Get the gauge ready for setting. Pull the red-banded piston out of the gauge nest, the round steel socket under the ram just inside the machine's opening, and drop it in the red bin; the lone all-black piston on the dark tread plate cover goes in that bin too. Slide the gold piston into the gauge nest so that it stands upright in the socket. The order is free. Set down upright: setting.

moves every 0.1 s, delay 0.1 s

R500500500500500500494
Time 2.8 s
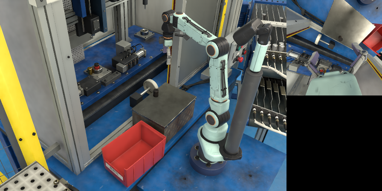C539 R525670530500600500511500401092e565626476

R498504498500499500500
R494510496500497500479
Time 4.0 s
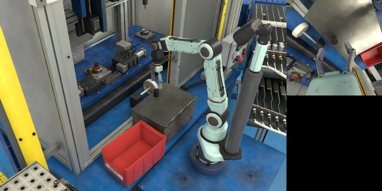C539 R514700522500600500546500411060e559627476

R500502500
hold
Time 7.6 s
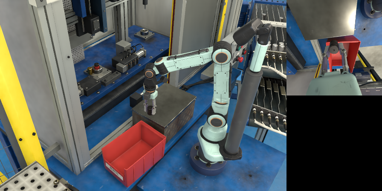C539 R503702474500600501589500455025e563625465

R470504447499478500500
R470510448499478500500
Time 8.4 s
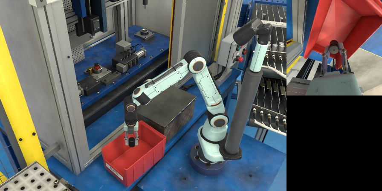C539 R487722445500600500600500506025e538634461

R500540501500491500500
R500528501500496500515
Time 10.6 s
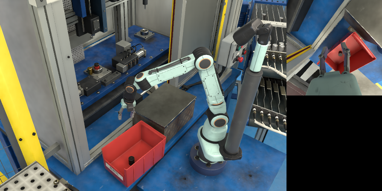C539 R480703473484596523594508532040e550628462

R487497563518489510500
R487497562518489511500
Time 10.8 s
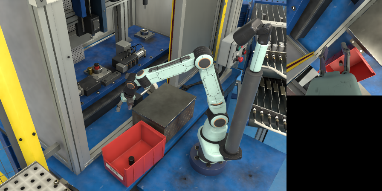C539 R478702484476592532591510539040e550628463

R486497561518489511500
R486498560518490511500
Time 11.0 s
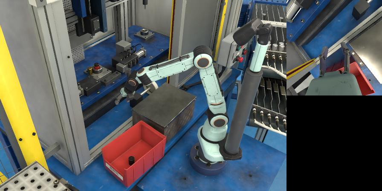C539 R475702496468586539588511547040e550628464

R486497561518490511500
R487497561518489511500
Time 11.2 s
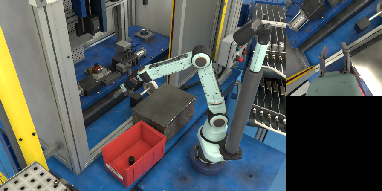C539 R473701506460579546584511553040e549629466

R486497562518489510500
R485498563518489510500
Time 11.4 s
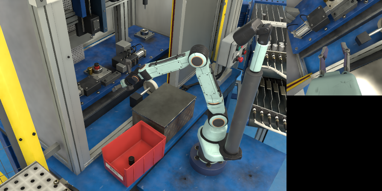C539 R470701517452571552579511560040e547630468

R483498563517489511500e479515529
R480499563517490511500e477519533
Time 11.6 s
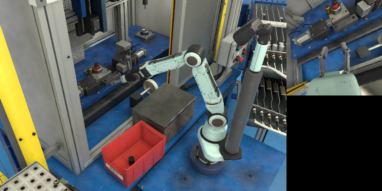C539 R467700529444562555575508566040e544631471

R476500562516490510500
R471502559514491509500
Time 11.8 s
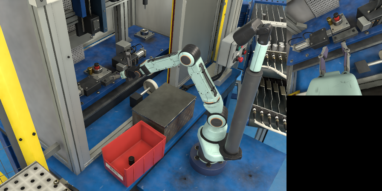C539 R464700540437552558570506572040e540634477

R468504557512493508500e468537533
R466506551e465541525
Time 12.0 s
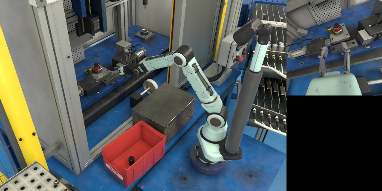C539 R459700551431543558565502576040e535639484

R466507543503498503500e465543517
R470506530e471538511
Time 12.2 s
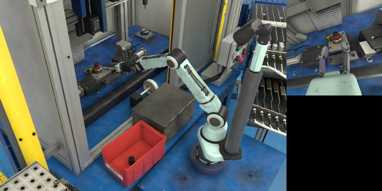C539 R453700561428537559563500578040e529646489

R477506519e479530507
R487504509
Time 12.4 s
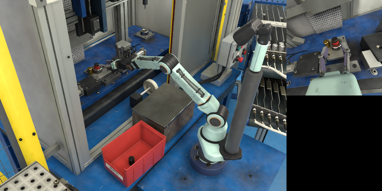C539 R447701567427536558562500578040e523654491

hold
hold
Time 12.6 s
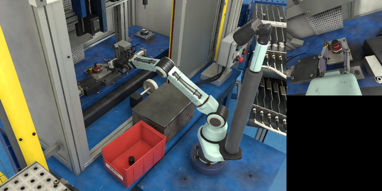C539 R444702569427536558562500578040e520658492

hold
R495504505e495510502
